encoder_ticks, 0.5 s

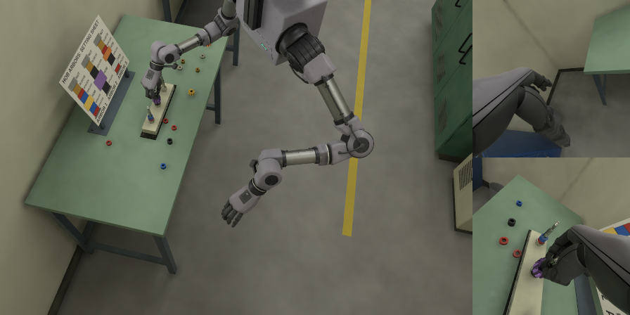R joints -11 19 99 37 -55 -31, 403 -328 131, 0 0 -100, 88 47 0, 18, tips 15 29 124, 22 62 125, 5 62 125, -12 43 55, -28 40 51. L joints -24 56 122 30 -54 33, 408 432 305, 0 0 -100, -100 0 0, 96, tips 15 12 123, 26 -105 124, 5 -106 125, -16 -106 122, -40 -102 103. Torso joints 738. Base. Camera 750 895 1677, -28 -41 -87, -85 52 3
1924,2268,3177,2470,1421,1692,18,15,29,124,22,62,125,5,62,125,-12,43,55,-28,40,51,1780,2680,3433,2392,1439,2420,96,15,12,123,26,-105,124,5,-106,125,-16,-106,122,-40,-102,103,738,0,0,2048

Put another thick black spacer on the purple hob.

1923,2272,3186,2472,1416,1694,20,15,28,124,22,63,125,5,63,125,-12,44,55,-27,40,51,1780,2680,3433,2392,1439,2419,96,15,12,123,26,-105,124,5,-106,125,-16,-106,122,-40,-102,103,738,0,0,2048
